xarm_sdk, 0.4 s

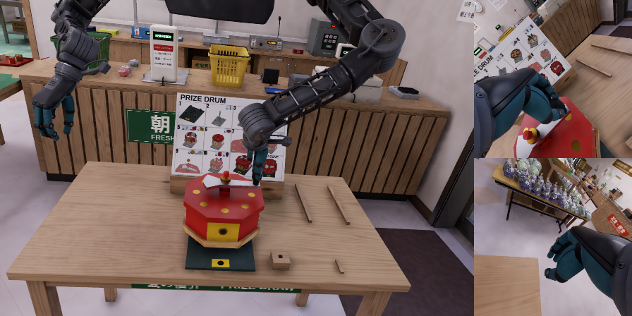R 387 -342 1142, 0 0 -100, 92 -38 0, 22, tips 15 29 124, 24 66 126, 7 65 125, -10 41 66. L 281 175 1036, 0 -1 -100, 99 -11 0, 20, tips 22 -28 124, 24 -65 125, 6 -62 125, -10 -41 57. Base. Camera 1110 123 1516, -88 -1 -47, -7 99 10
right.set_servo_cartesian([386.7, -342.1, 1142.2, 179.9, -0.1, 67.6])
right.set_gripper_position(194)
right.move_thumb(15.1, 28.6, 124.2)
right.move_index(23.6, 65.7, 125.7)
right.move_middle(6.7, 65.4, 125.2)
right.move_ring(-9.9, 40.5, 65.7)
left.set_servo_cartesian([281.2, 174.6, 1035.7, -179.9, 0.4, 83.9])
left.set_gripper_position(181)
left.move_thumb(22.3, -28.0, 124.4)
left.move_index(23.5, -64.8, 125.5)
left.move_middle(6.0, -61.9, 125.1)
left.move_ring(-10.1, -41.1, 57.3)
base.move(0.0, 0.0, 0.0)

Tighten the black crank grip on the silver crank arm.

right.set_servo_cartesian([386.6, -341.5, 1141.9, 180.0, -0.1, 67.6])
right.move_thumb(15.1, 28.7, 124.2)
right.move_index(23.6, 65.8, 125.7)
right.move_middle(6.7, 65.4, 125.1)
right.move_ring(-9.9, 39.7, 65.3)
left.set_servo_cartesian([280.7, 176.4, 1035.6, -179.9, 0.2, 83.7])
left.set_gripper_position(241)
left.move_thumb(22.6, -23.8, 124.4)
left.move_index(23.7, -69.4, 125.5)
left.move_middle(5.8, -66.1, 125.2)
left.move_ring(-10.1, -40.7, 58.7)
